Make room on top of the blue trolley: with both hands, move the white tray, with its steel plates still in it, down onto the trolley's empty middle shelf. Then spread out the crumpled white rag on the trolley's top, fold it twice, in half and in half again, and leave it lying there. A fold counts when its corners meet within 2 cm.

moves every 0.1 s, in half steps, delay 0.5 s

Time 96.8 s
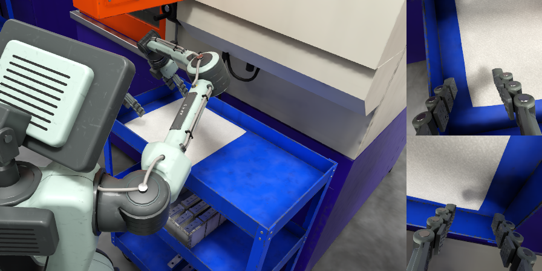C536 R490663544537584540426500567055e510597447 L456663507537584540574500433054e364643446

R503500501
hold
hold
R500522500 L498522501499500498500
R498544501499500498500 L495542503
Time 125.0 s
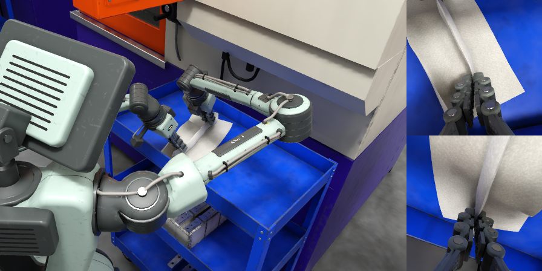C536 R519669507531584545411508546003e554602416 L497669469545583533573487433002e391650443

R497484520508504507500 L491496487500502504500
R497482520510504506500 L491496487500502504500
hold
R506492515 L496502484
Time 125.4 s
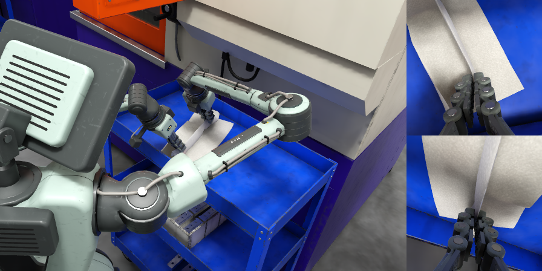C536 R518668509529584545412504548003e553602416 L496668468544583535574489433002e390649444

hold
hold
hold
hold
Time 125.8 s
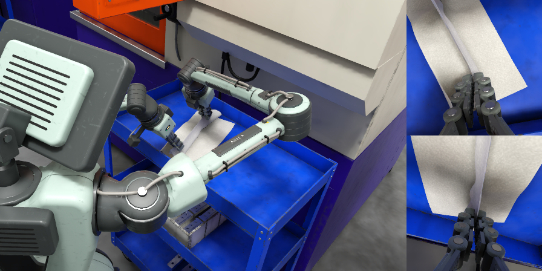C536 R515665510525585547414497550003e553601417 L494667469542582538574493434002e389647445

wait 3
R513500504500500491500 L504504482493504499500
R517504493496500484500 L510504484488504495500
R517506489495500482500 L512504485486502491500
R516508487493500481500 L511504487486502491500
R516510487492502480500 L512504489488502490500
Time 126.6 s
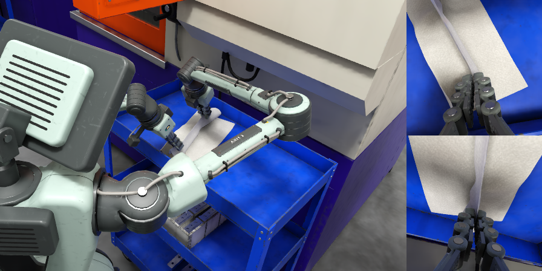C536 R515665510525585547414497550003e553601417 L494667469542582538575493434002e389647445

R518510491489502479500e481486519 L511506492490500489500
R517512493489500479500 L510508493491500491500
R517510493490500480500 L510506493491500491500
R512506496494500488500 L506504495493500495500
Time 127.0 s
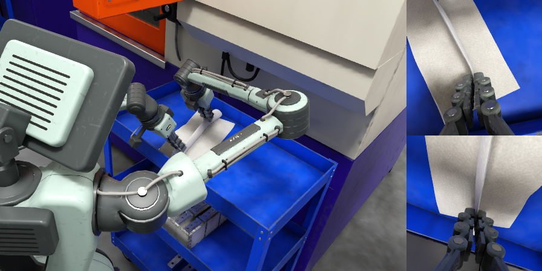C536 R517666508533584543414508550003e552601417 L496668467546582533573485434002e389649444

hold
hold
hold
R502492499505500504500 L503490496501500502500
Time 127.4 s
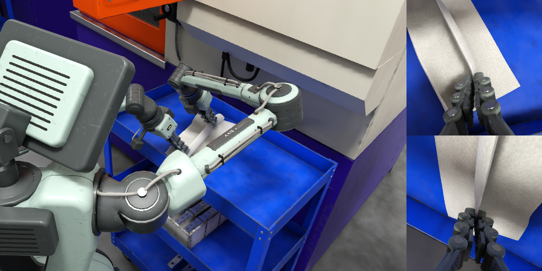C536 R521669505546581536416525549003e549599421 L499669465552581527572475435002e389653443

R505482497507500510500 L505480493505500504500
R511482494506500512500 L512478489506502508500
R513488495506500511500 L520486487505502506500
R518500495505500506500 L523498488503500505500
R517508493505500504500 L523508488501500502500
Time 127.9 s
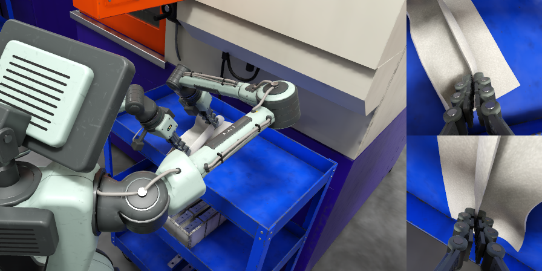C536 R522669505549580534417529548003e547598423 L500669465553581525571473435002e389654442

R513512495500500500500 L520516490499500498500
R508512498497500495500 L516516492496500497500
L509510495
L503504496
